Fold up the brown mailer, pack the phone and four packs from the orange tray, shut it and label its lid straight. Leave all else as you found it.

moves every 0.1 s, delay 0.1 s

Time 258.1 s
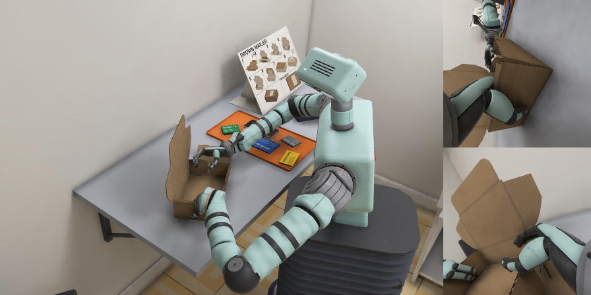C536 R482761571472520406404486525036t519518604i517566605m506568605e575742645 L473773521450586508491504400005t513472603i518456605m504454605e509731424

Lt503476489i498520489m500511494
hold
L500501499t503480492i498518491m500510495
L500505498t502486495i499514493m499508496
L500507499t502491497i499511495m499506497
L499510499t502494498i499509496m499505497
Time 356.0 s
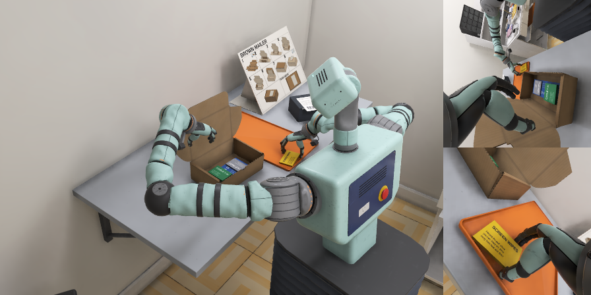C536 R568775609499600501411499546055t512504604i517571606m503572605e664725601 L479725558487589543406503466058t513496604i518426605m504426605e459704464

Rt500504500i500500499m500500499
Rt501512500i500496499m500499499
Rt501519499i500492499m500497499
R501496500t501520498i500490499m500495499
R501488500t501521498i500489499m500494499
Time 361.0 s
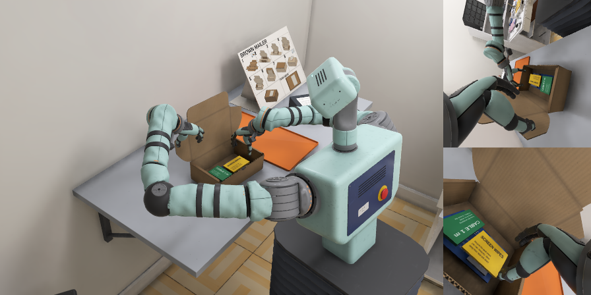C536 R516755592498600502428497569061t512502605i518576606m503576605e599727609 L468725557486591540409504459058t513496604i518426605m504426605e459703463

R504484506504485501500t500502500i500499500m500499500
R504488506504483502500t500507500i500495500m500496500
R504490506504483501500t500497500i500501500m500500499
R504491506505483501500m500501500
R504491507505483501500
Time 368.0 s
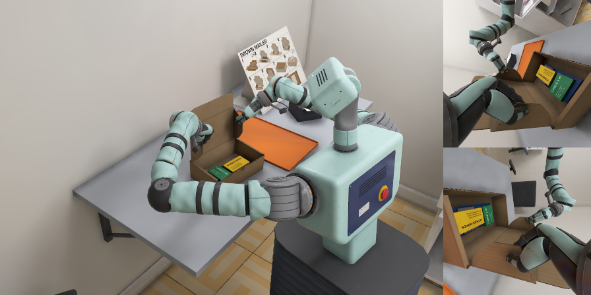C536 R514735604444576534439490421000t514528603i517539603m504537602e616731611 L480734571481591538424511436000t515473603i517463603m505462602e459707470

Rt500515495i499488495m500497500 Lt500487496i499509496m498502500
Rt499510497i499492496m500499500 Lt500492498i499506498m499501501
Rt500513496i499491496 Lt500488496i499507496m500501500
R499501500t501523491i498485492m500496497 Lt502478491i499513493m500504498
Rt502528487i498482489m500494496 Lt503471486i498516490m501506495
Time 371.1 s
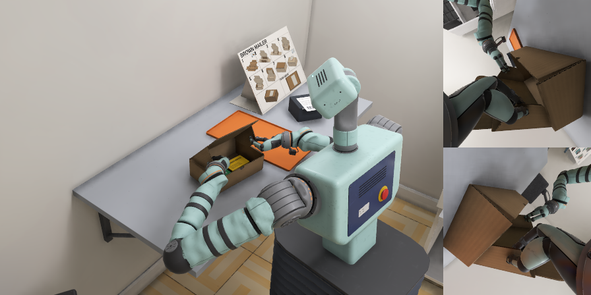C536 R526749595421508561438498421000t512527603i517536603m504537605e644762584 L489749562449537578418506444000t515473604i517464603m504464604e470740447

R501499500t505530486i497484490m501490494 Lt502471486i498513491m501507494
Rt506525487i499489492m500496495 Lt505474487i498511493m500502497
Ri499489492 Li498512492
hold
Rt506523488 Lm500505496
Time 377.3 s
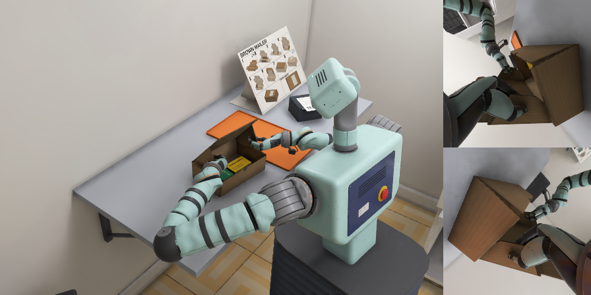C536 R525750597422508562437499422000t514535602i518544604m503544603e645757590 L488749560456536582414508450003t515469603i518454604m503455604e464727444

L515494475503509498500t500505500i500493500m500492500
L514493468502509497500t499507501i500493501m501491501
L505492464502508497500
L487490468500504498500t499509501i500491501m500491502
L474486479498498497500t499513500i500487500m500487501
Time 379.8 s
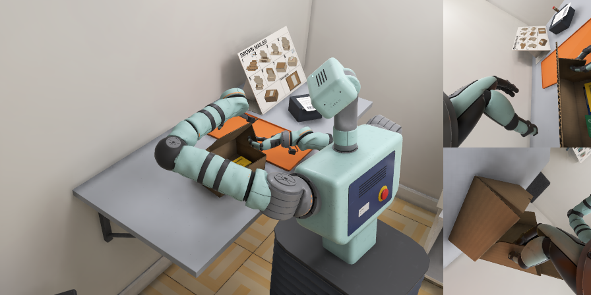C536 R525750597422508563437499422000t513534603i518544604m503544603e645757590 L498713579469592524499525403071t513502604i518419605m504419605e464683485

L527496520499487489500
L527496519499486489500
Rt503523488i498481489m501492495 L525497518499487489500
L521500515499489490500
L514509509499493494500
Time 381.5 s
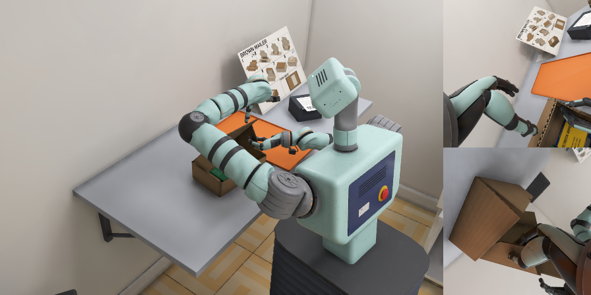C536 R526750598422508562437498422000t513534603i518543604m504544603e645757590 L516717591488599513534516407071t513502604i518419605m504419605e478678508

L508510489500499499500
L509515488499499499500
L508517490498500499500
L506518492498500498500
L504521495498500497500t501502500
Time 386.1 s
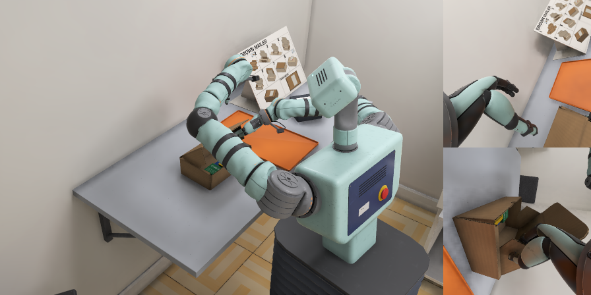C536 R512752610436567538439487422000t512533603i517542603m505544603e626723614 L497708609487599511543516411071t512502605i518419605m504419605e484679514

R497488502492500492500t503524488i500482490
R497491502494500493500
R498492501496500494500
R499495500498500497500
hold
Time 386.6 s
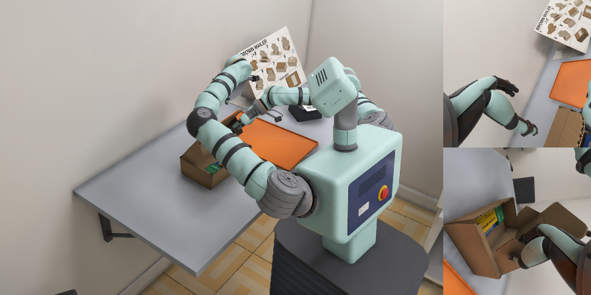C536 R511748611447580528437486424000t512534603i516543604m505545603e620716616 L497708609487599511543516411071t512502605i518419605m504419605e484679514

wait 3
R499498498
hold
Rt504524488m499493497
hold
hold
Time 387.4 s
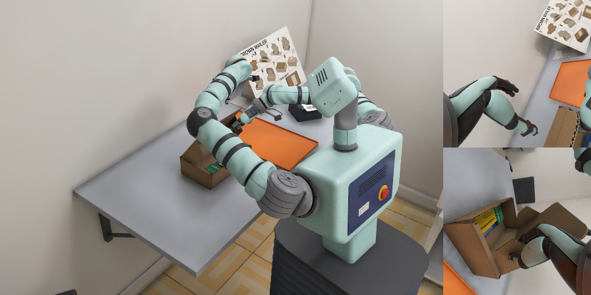C536 R511747611448581528437486424000t512534603i516543604m504545603e619716616 L498708609487599511543516411071t512502605i518419605m504419605e484679514

Rt504524487m500492495 L503499488500497499500t500495500i500506500m500506500
L507500477500494499500t500489500i500512500m500511500
L511499467500491498500t500489500i500512500m500512500
L514499460500489497500t500489500i500505500m500507500
R500498498 L516500455499488497500t500497500i500505500m500505500e495478481
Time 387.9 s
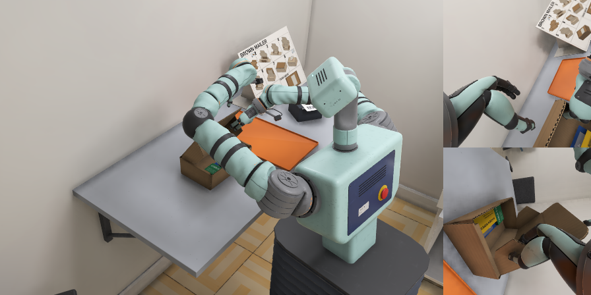C536 R511747611448581528437486424000t512533603i516542604m502545603e619716616 L500708600488599511550515415052t512493605i518430605m504429605e481676510

L517501453499487497500t500497500m500503500e498476482
L516503453499486497500t500498500m500501500
L514509455498486496500t501487498i500508499m500505499
L509520462497489496500t500499500i500501500m500501500
L503532471496492496500
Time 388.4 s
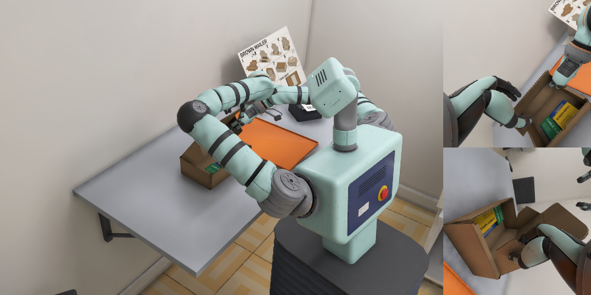C536 R511747611448581528437486424000t512533603i516542604m502544603e619716616 L509712574492599508571512431033t513483604i518438605m504436605e479663498

L497541483496496496500
L492545494496499496500t500502500i500498500
L490547498496499496500
L490547499497500496500
L492546500497500497500
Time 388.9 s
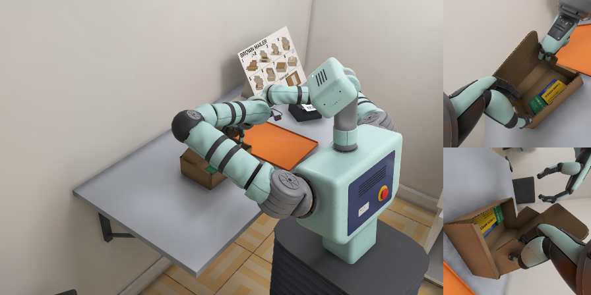C536 R511747611448581528437486424000t512533603i516542604m502544603e619716616 L507734568498600502576503435040t512487605i518435605m504435605e474673500

L493546500498500497500e492537504
L495544500499500497500e494539504
Rt505524487m502491495 L496541500499500498500
L498533500
Rm501492496 L499523500500500499500
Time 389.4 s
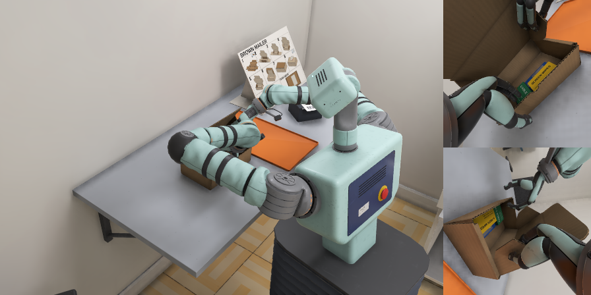C536 R511747611448581528437486424000t512533603i516542604m503544603e619716616 L503760569503600497576495435040t512487604i518434605m504435605e471692502

Rm499494497 L499516499
L499510500500500500500
L498505501
Rm501492496 L496502503
L494502505
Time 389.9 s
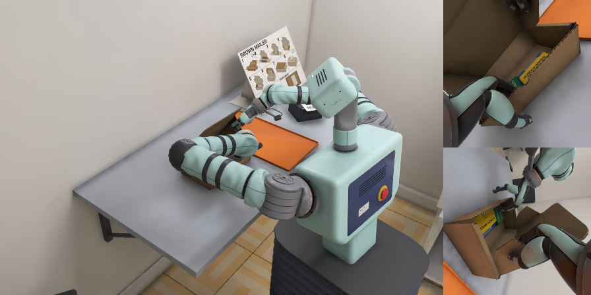C536 R511747611448580528437486424000t513533603i516543604m503545603e619716616 L502768570504600497575495435039t512487604i518436605m504436605e471698503

L492501505i500496501m500498501
L492501505m499497501
L492501505i500494501m499496501
L495500502i500493501
L499498500i500492501m500496501
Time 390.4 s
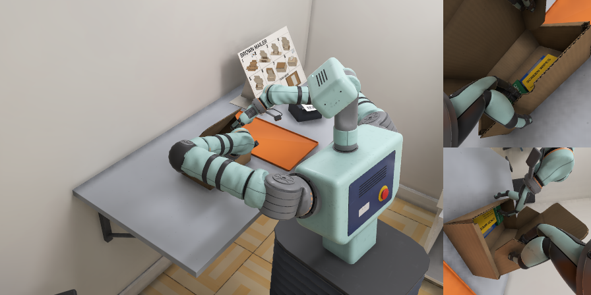C536 R511747611448580528437486424000t513533603i516542604m504544603e619716616 L499768573504600497575495435037t512487605i518439605m503436605e471699503

L501493498i500492501
L503489497
L503491498i500501500m500501500
Li500504500
Lm500502500
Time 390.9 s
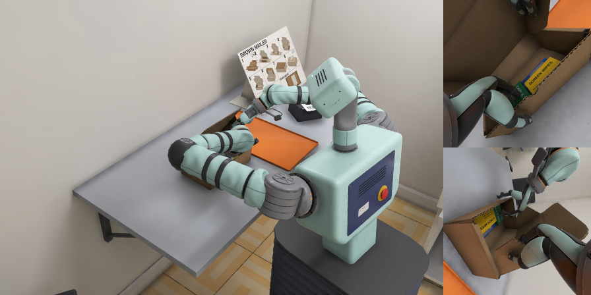C536 R511747611448581528437486424000t513533603i516543604m504544603e619716616 L499765573504600497575495435043t512487604i518431606m503433606e471697503

Rt506524487m500493496
L501499498
L505500493
L510502489
L509505491
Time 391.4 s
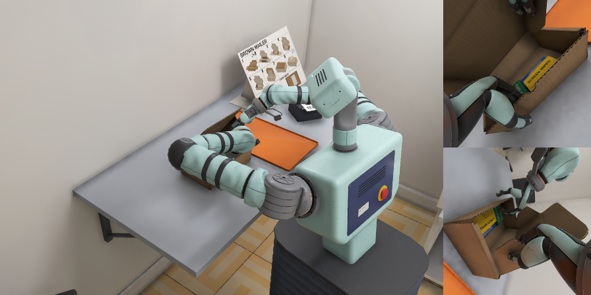C536 R511747611448581528437486424000t514533603i516543604m504544603e619716616 L501766571504600496576495435040t512487604i518434606m503435606e471697503

L505507494
L502505497
L501503498
L501504498i500500499
hold
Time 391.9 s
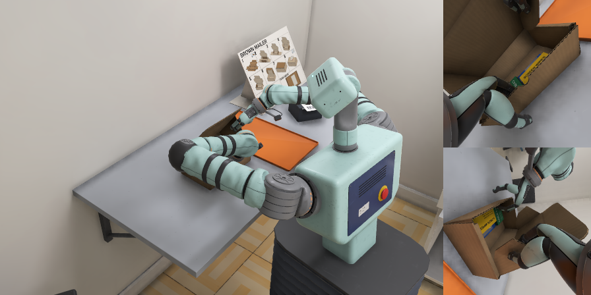C536 R511747611448580528437486424000t514533603i516543604m505544603e619716616 L503768569504600497576495435040t512487604i518434606m503435605e471698503

hold
Lm501499500
L500502498500500500500
L500499498502500502500i500501501
L500496499504500505500t500497500i500502501m500502501
L498493500505500507500t500495500i500505500m500504500
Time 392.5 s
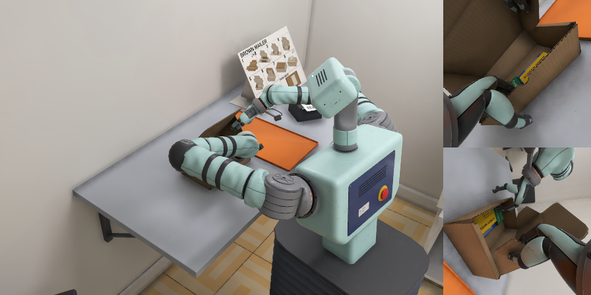C536 R511747611448581528437486424000t514533603i516543604m505544603e619716616 L503768569502600499576498435040t512487604i518434605m504435605e471699503

L497491500506500507500t500495500i500505500m499505500
L497494500t500496500i500505500m500505500
L497497501t500496500i500505500m500505500
Lt500496500i500505500m500505500
R500498499499500499500 L500498499t500496500i500505500m500505500
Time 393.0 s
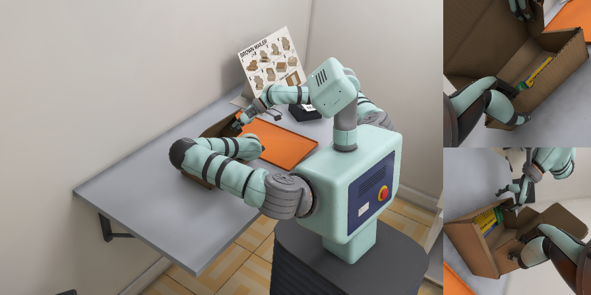C536 R511747611448581528437486424000t514533603i516543604m505544603e619716616 L501766570493600506575509435027t513481605i518441605m504441605e471698503

R499497500498500497500 L500495498498500498500t500495500i500505500m500505500
R498495501496500496500 L500491498496500496500t500495500i500505500m500505500
R496492502493500492500 L501485499493500492500t500495500i500506500m500505500
R494490504491500489500 L500480499491500489500t500495500i500506500m500505500
R492490505489500487500 L499478500489500487500t500495500i500506500m500505500
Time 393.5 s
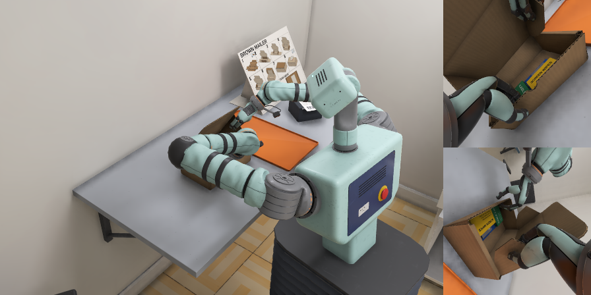C536 R510746612454586522436485424000t514533603i516543604m505544603e616714616 L501762570500600499576500435013t513474605i518449606m504449605e471695502

R491491506488500486500 L498477501488500486500t500495500i500506500m500505500
R491492506488500486500 L497477502488500486500t500495500i500501500m500506500
R491494506489501486500 L497479502489500486500t500495500i500499499m500505500
R493496506491501489500 L497483502491500488500t500495500
R495497504493500492500 L497488502493500491500t500493497i499508498m500502498
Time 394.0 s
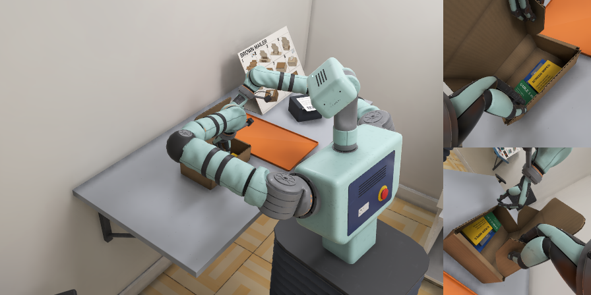C536 R506742615480598500432486428000t514533603i516543604m505544603e597707613 L500750570527593476571464439000t513466605i518454605m504457606e470688501

R498499501496500495500 L499493501t502482492i499516495m500505497
L500497500499500499500t504473485i498523490m501509495
Lt504472483i496522488m501510494
Lt504476486i495516491m500509495
Lt505475485i497517490m499510495
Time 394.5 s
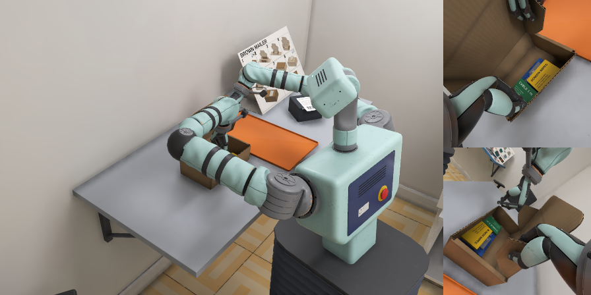C536 R505741616485599495432486428000t513533603i516543604m505544603e593706612 L500747571533590472568457441000t512459602i518462604m505459604e471688501

Li497517490
hold
L500500500
hold
L500499499
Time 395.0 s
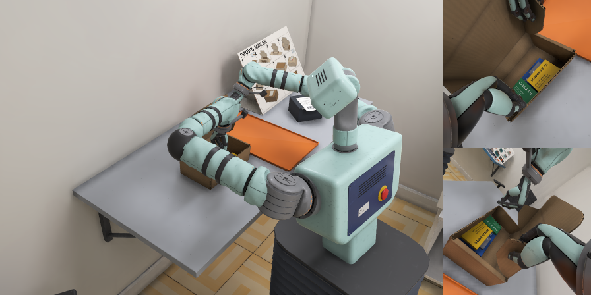C536 R505741616485599495432486428000t514533603i516543604m505544603e593706612 L500748571533590472568457441000t511458602i518462604m504460604e471688501

hold
hold
R501500500498496500500t503513495i500490495m500497498 L502500500502500503500t505481488i498513492m501507495
R503499501498491500500t500501500i500499500m500499500 L505501501505500506500t503499498i500499499m500494500
R507499500500494502500t500499500i500501500m500501500e498507498 L507502502507500508500t501521502i501479502m499484501
R512500497503498504500t500499500i500501500m500502500 L508504503508499510500t501528503i500475502m499480502
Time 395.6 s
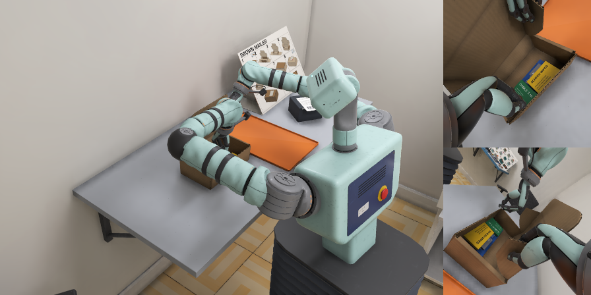C536 R505741616485599492438484423000t513532603i516544604m505545603e591707611 L501749572527593476570464439000t512458601i518460604m505457604e471687501

R519499494506500507500t501499500i500502500m500502500 L510505503509499511500i500479501m499484501
R524498491507500509500t501498500i500503500m500502500 L511505503510499512500i499488500m499488500
R527497489508500511500t500490500i500512500m500510501 L510508503511499513500t500506500
R530496489509500512500t500486500i501519500m499517501 L508512502511499512500m500496500
R531493494508498513500t499488501m499519501 L504521502509500510500
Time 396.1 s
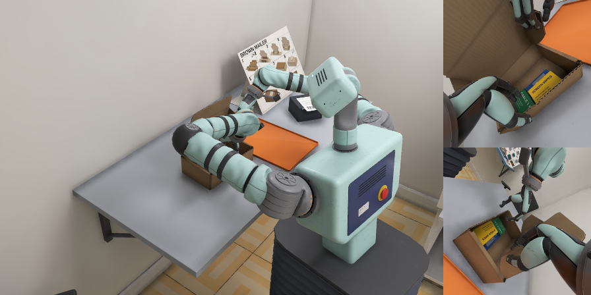C536 R517741613469595505440485421014t513526603i516552604m505553604e610711616 L505753575506600495577492436039t513486605i518435605m503435605e474686505

R531490499506497514500i501508501m499508501 L501530501507500509500
R531488503504497514500i501501501m500500501 L499528500505499507500
R529487505503497513500 L499519500504499504500
R524489505502497511500t500499500m500498500 L500509499502500502500
R518491504502498509500
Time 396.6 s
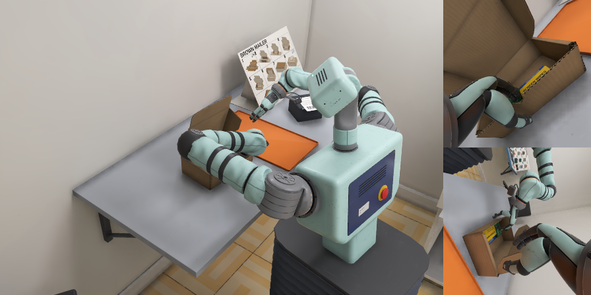C536 R532735614446583513448479417035t512516604i518563605m504564605e634715615 L505766576493600505577509437040t513487604i518435606m503434605e477695510

R510494502 L499499498
hold
hold
Lt500496500i500503500m500503500
Lt500494500i500505500m500505500
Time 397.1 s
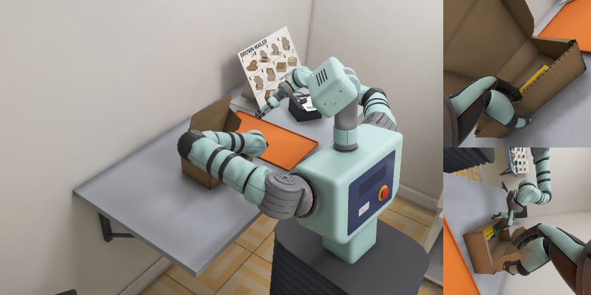C536 R536733615441580513451477416035t512515604i518563605m504563605e640716613 L505767576493600506577509437040t513487604i518435606m503434605e477696510

Li500505500
Lt500495500i500506500m500505500
Lt500496500i500506500m500505500
Lt500496500i500506500m500505500
Lt500496500i500506500m500505500
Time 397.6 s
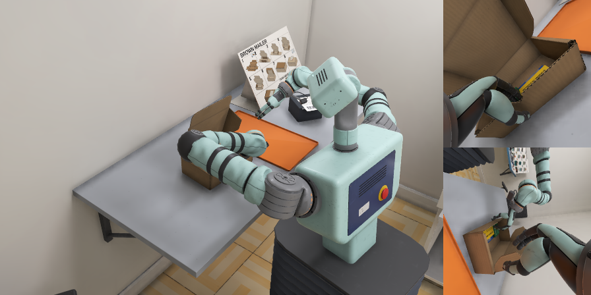C536 R536733615441580513451477416035t512515604i518563605m504563605e640716613 L505767576493600506577509437024t513479605i518443606m504442605e477696510

Lt500496500i500506500m500505500
Lt500496500i500506500m500505500
Lt500495500i500506500m500505500
Lt500495500i500506500m500505500
Lt500495500i500507500m500505500
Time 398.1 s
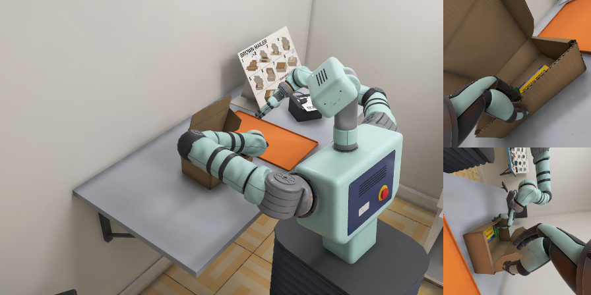C536 R536733615441580513451477416035t512515604i518563605m504563605e640716613 L505767576493600506577509437010t513473605i518452606m504450605e477696510

Lm500505500
Lt499500500m500505500
Lt500497499m500500499
L500499499t501486495i499508497m500502498
Lt503473488i498517492m500506496
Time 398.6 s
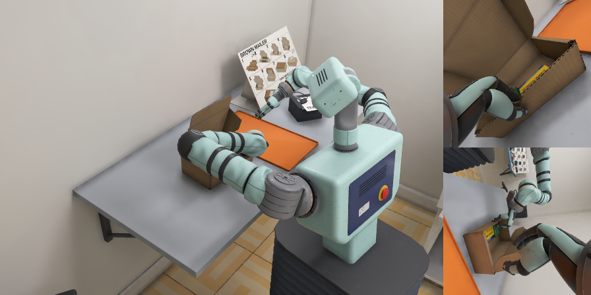C536 R536733615441580513451477416035t512515604i518563605m504563605e640716613 L505767576493600506577509437002t513471605i518458605m504455605e477696510

Lt505463478i497525485m501511494
Li497525484
Li497526484m500510495
Lm498510495
hold
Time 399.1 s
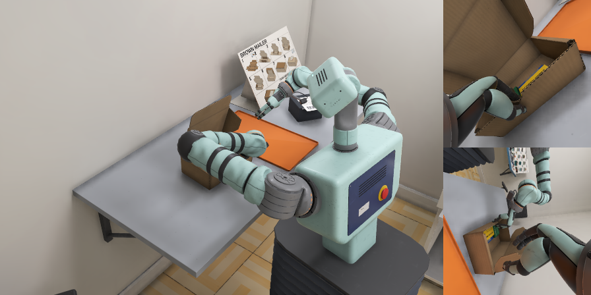C536 R536733615441580513451477416035t512515604i518563605m504563605e640716613 L505767576493600506577509437000t513468604i518459605m506457604e477696510

L500497499
hold
hold
hold
L501495498499500498500
L501491498497500496500
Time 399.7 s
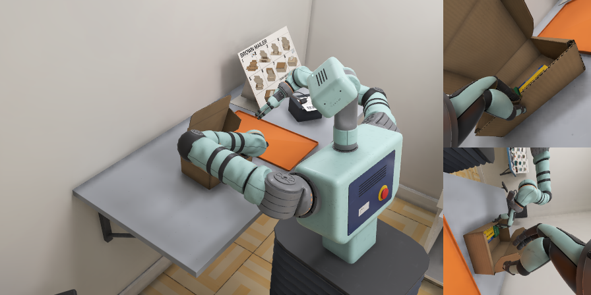C536 R536733615441580513451477416035t512515604i518563605m504563605e640716613 L505766576493600506577509437000t512468604i518459605m504457604e477695510

L500485498494500493500
L500481498491500490500
L500477499489500488500
L499476500488500487500
L498477501487500486500
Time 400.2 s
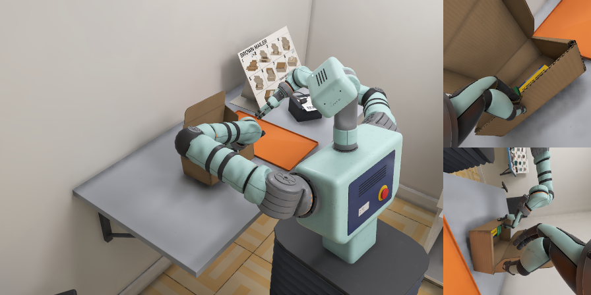C536 R536733615441580513451477416035t512515604i518563605m504563605e640716613 L505759575508599492577489437000t512468604i518459605m504457604e475690508

L497478502487500486500
L497481502490500488500t507465479m500511494
L497486502492500491500
L498491500495500495500
hold
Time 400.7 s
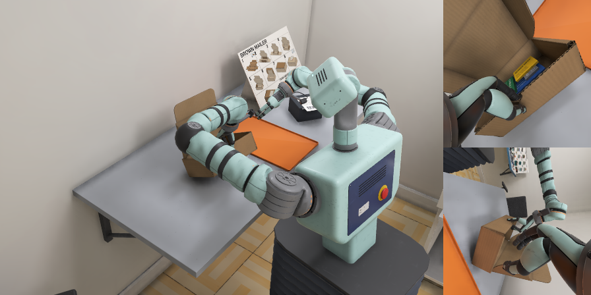C536 R536733615441580513451477416035t512515604i518563605m504563605e640716613 L505749576530591471571459443000t512467604i518459605m504457604e476687508

hold
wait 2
L500499498
L499500498
hold
Lt507466479m500511493
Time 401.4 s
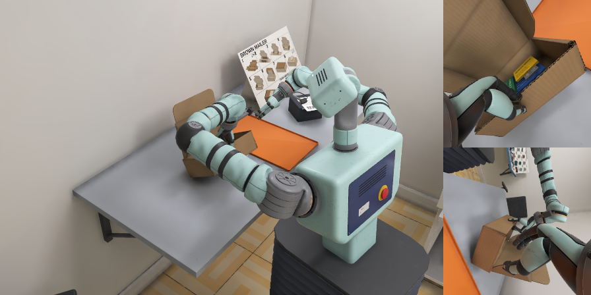C536 R536733615441580513451477416035t512515604i518563605m504563605e640716613 L505749576531590470570457443000t512467604i518459605m505457604e476687508

hold
hold
L503501495502500502500
L507505492504500505500
L511509488507500508500
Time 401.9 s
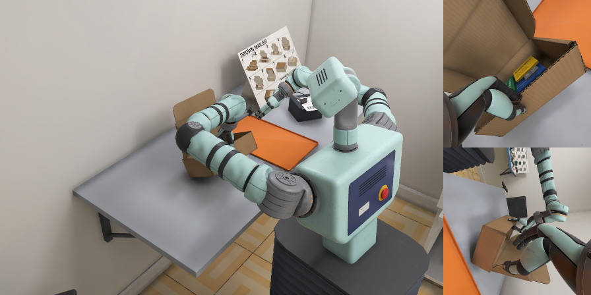C536 R536733615441580513451477416035t512515604i518563605m504563605e640716613 L505749576530591471571459443000t512467604i518459605m502457604e476687508

L514512485510500510500
L516514484511500511500
L516516484511500512500
L514517485510500512500
L512516488510500510500
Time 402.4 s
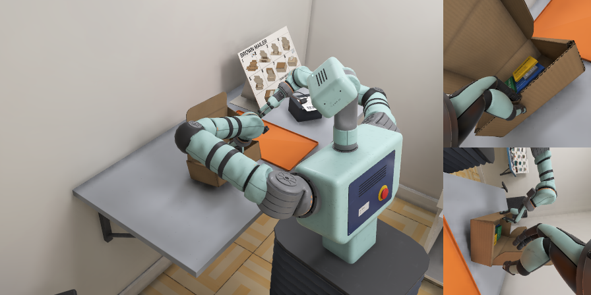C536 R536733615441580513451477416035t512515604i518563605m504563605e640716613 L512757569511599489576484437000t512467604i518459605m502457604e476686508

L510513491509500508500
L508511492507500507500
L505509493505500506500
L503507495504500505500t506473486i498520489m502508495
Lt502490497i499507497m501503499
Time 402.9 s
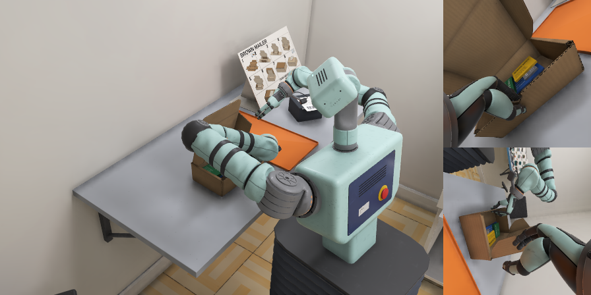C536 R536733615441580513451477416035t512515604i518563605m504563605e640716613 L516765566495600504577506436000t512468604i518459605m502457604e480689513

L501500499t500501500i500499500m500499500
L500499499t500501500i500499500m499499500
Lt500501500i500498500m499498500
Lt500501500i500498500m500498500
Lt501505500i500493500m500494500
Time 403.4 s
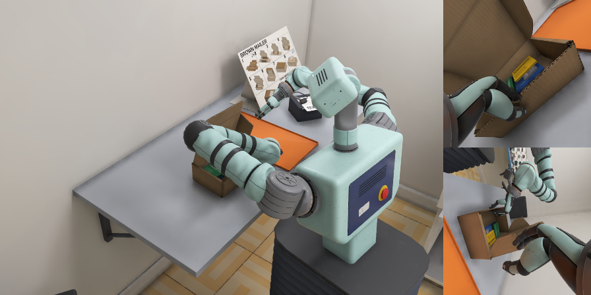C536 R536733615441580513451477416035t512515604i518563605m504563605e640716613 L516767565493600506577509437002t512470604i517457605m502455604e481689514

Lt501509500i500488500m501491501
Lt501507500i500490500m501492501
Lt500502500
Lm501498500
hold
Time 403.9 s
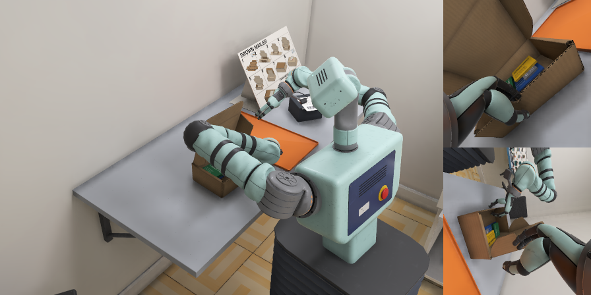C536 R536733615441580513451477416035t512515604i518563605m504563605e640716613 L516767565493600506577509437020t513477604i517445605m503445605e481689514

L500497498t500502500i500498500m501497500
L500488497t500508500i500492500m500492500
L500476496t500502500i500498500m500497500
L497466493t500506500i500494500m500494500
R501499497501500501500e501499500 L492462488500501498500t500509500i500491500m500491500
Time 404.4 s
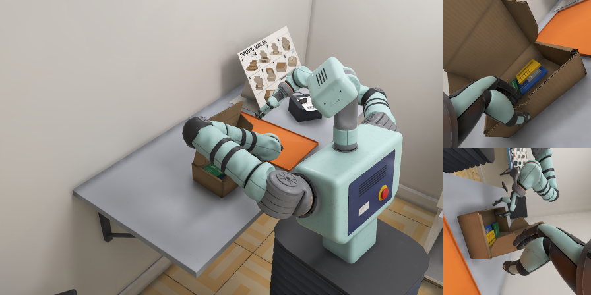C536 R536733615441580513451477416035t512515604i518563605m504563605e640716613 L516760564493600506577509437028t512481604i517440605m503440605e481685513

R502503490503501503500e507501498 L482469479501505493500t500515500i500485500m500486500
R502508483506502505500e512505496 L472479470502509489500t500517500i500483500m500483500
R503513474509503508500 L466485465502510486500t500513500
R504517469511504510500 L464487464502510486500
R502517468511505511500 L464488464502510486500
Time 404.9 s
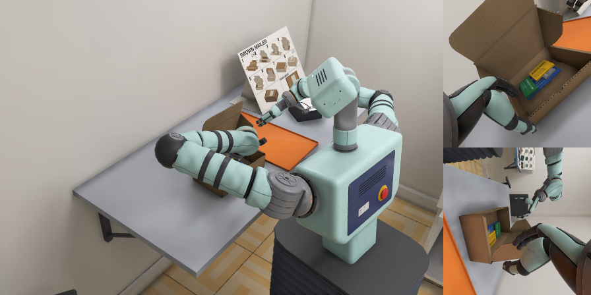C536 R537739607435572524449482416035t512515604i518563605m504563605e646717611 L503747551512599508568498427068t512500605i518420606m503420605e465680484

R498516471510505509500 L465489466502510486500
R490511478508505504500 L465489471502510486500
R483506486505505500500 L466489480502510487500
R487502493 L469490504502506491500
R495500498 L473492526
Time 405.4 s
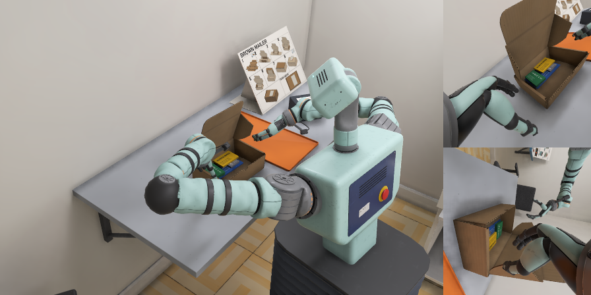C536 R532745596431561539443488419035t512515604i518563605m504563605e646723610 L485741537537593508552486416070t512502605i518419606m503419605e463682443

L482495530
L489496524
L495497512
L500498502
hold
